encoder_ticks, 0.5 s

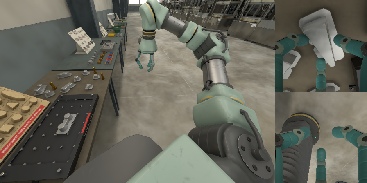R joints 112 56 -86 94 -132 143 -68, 470 -353 231, 0 0 -100, -60 -80 0, 43, tips 0 -30 147, 26 15 147, -26 15 147. L joints 82 81 -87 102 -125 104 -31, 400 501 9, 0 0 -100, 94 -33 0, 49, tips 0 32 146, 28 -16 147, -28 -16 146. Torso joints 323. Base. Camera 94 -45 493, 61 -40 -69, -55 -84 0
3321,2682,1065,3119,546,3676,1278,43,0,-30,147,26,15,147,-26,15,147,2985,2969,1062,3210,628,3231,1698,49,0,32,146,28,-16,147,-28,-16,146,323,0,0,2048

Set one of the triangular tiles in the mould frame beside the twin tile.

3321,2682,1065,3120,546,3676,1278,43,0,-30,147,26,15,147,-26,15,147,2972,2969,1061,3205,632,3212,1709,40,0,24,146,21,-12,147,-22,-12,146,323,0,0,2048
